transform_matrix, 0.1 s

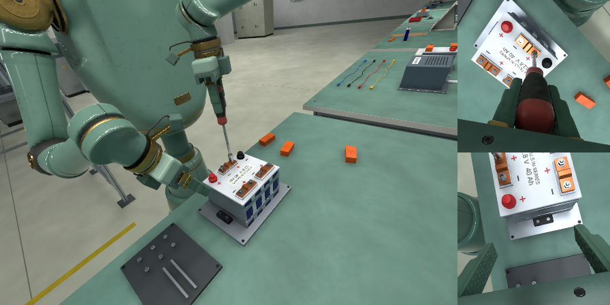R 346 -170 200, 1 50 -86, 100 -1 0, 94. L 300 5 306, 7 -1 -100, -48 87 -4, 30. Base. Camera 680 -335 504, -61 55 -57, 73 66 -15
right matrix: 0.010 1.000 0.008 0.346 0.864 -0.013 0.504 -0.170 0.504 0.002 -0.864 0.200; gripper: 0.094
left matrix: -0.872 -0.484 0.068 0.300 -0.486 0.874 -0.007 0.005 -0.056 -0.039 -0.998 0.306; gripper: 0.030
base: 0.000 0.000 0.000

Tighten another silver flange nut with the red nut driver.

right matrix: 0.011 1.000 0.008 0.346 0.864 -0.013 0.504 -0.170 0.504 0.001 -0.864 0.200
left matrix: -0.996 -0.010 0.084 0.298 -0.010 1.000 -0.004 0.003 -0.084 -0.005 -0.996 0.304; gripper: 0.020
